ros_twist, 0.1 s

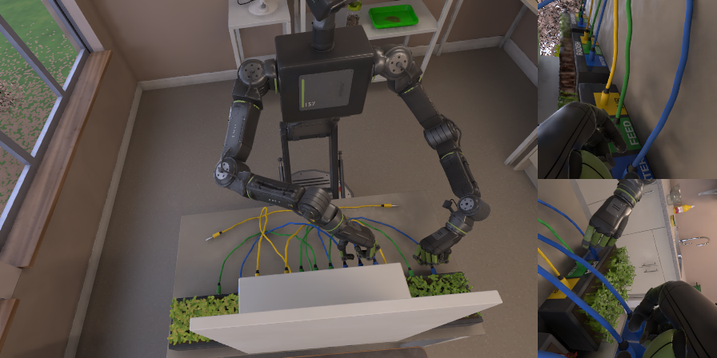R 599 16 222, 57 2 -82, 1 100 4, 11, tips 17 29 106, 17 66 108, 6 43 73, -10 41 63, -21 39 58. L 587 278 44, 64 0 -77, 1 100 0, 11, tips 17 -29 108, 17 -67 108, 6 -42 72, -10 -41 62, -21 -40 57. Base. Camera 847 -167 1035, -56 -4 -83, 7 99 -10

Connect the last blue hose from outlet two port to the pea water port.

right_twist: {linear: {x: -0.118, y: -0.099, z: 0.117}, angular: {x: -0.01, y: 0.13, z: -0.28}}
right_gripper: {position: 0.015}
right_thumb: {thumb_x: 0.007, thumb_y: 0.033, thumb_z: -0.006}
right_index: {index_x: 0.000, index_y: 0.000, index_z: 0.000}
right_middle: {middle_x: 0.000, middle_y: 0.000, middle_z: 0.000}
right_ring: {ring_x: 0.000, ring_y: 0.000, ring_z: 0.000}
right_little: {little_x: -0.004, little_y: -0.002, little_z: 0.017}
left_twist: {linear: {x: -0.069, y: 0.007, z: 0.142}, angular: {x: -0.10, y: 0.25, z: 0.26}}
left_gripper: {position: 0.013}
left_thumb: {thumb_x: 0.000, thumb_y: 0.000, thumb_z: 0.000}
left_index: {index_x: 0.000, index_y: 0.000, index_z: 0.000}
left_middle: {middle_x: 0.002, middle_y: -0.011, middle_z: 0.019}
left_ring: {ring_x: 0.000, ring_y: 0.000, ring_z: 0.000}
left_little: {little_x: 0.000, little_y: 0.000, little_z: 0.000}
cmd_vel: {linear: {x: -0.004, y: -0.001}, angular: {z: 0.00}}
